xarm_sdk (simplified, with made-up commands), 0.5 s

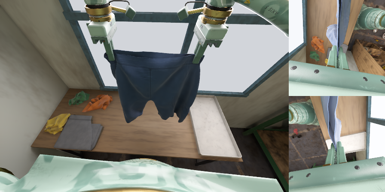R 455 -152 1422, 0 0 -100, 100 4 0, 3. L 444 162 1422, 0 0 -100, -100 -2 0, 3. Base. Head 5 52. Camera 89 7 1648, 61 5 -79, 9 -100 0
right.set_servo_cartesian([454.5, -151.7, 1421.5, 179.7, -0.2, 92.2])
right.set_gripper_position(26)
left.set_servo_cartesian([444.0, 161.7, 1422.1, -179.8, -0.1, -88.6])
left.set_gripper_position(25)
base.move(0.0, 0.0, 0.0)
head.move(5.1, 51.9)

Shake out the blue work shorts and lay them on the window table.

right.set_servo_cartesian([453.9, -150.6, 1400.0, 179.7, -0.2, 92.1])
right.set_gripper_position(0)
left.set_servo_cartesian([446.1, 162.2, 1393.7, -179.8, -0.1, -88.6])
left.set_gripper_position(0)
base.move(0.4, 0.0, 0.0)
